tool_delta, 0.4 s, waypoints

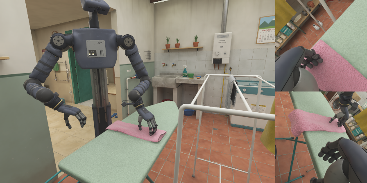R -349 351 726, 8 100 2, 96 -8 27, 50, tips 15 14 124, 21 80 126, 4 79 126, -12 80 122, -28 82 109. L 36 422 771, 0 100 0, -71 0 70, 70, tips 15 -4 124, 21 -89 126, 4 -90 125, -13 -90 122, -28 -91 109. Camera 1323, -1 23 97, 100 3 0

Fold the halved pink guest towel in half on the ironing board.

R500500500500500500499t500500500i500501500m500500500r500500500l499499500 L499498503500500500501t500500500i500500499m499501500r500500500l500500500
